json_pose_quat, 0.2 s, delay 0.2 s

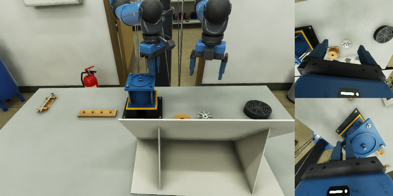R 430 -28 171, 0 0 -100, 81 -58 0, 15. L 460 171 169, 0 0 -100, 34 94 0, 94. Camera 1042 -4 525, -78 -7 -63, -5 100 -6
{"right": {"position": [0.430, -0.028, 0.171], "rotation": [0.001, -0.889, -0.457, 0.000], "gripper": 0.015}, "left": {"position": [0.460, 0.171, 0.169], "rotation": [0.000, -0.171, -0.985, 0.000], "gripper": 0.094}}

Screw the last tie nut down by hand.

{"right": {"position": [0.427, -0.027, 0.171], "rotation": [0.001, -0.777, -0.630, 0.000]}}
